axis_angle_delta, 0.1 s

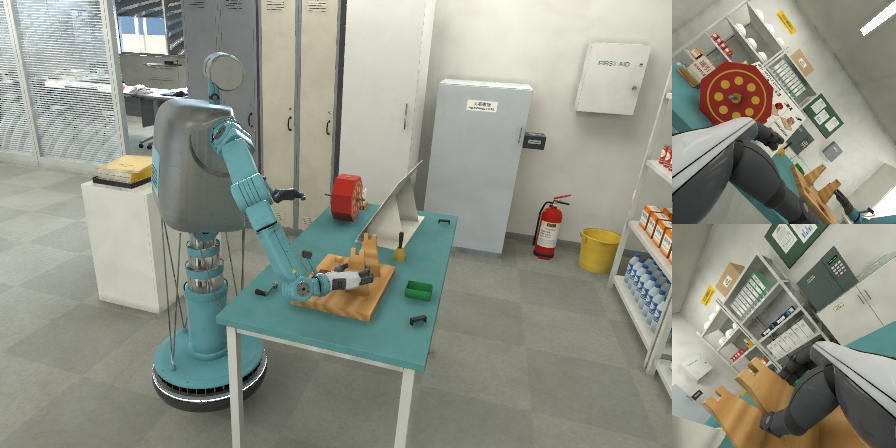R 327 -610 117, 73 68 -11, 68 -73 0, 51, tips 15 12 125, 22 76 125, 4 80 125. L 387 90 111, -33 -93 13, -94 32 -9, 96, tips 15 12 123, 21 -106 124, 4 -106 125. Base. Camera -320 -1682 756, 44 82 -37, 89 -45 4

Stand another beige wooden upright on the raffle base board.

right position: 0.0 0.0 -0.4; rotation: 1.00 0.05 -0.01 0.3; gripper: 3.6; thumb: 0.1 2.6 -0.5; index: -0.1 -1.6 -0.3; middle: 0.0 -1.0 -0.2
left position: 0.0 0.0 0.0
base: 0.0 0.0 0.0
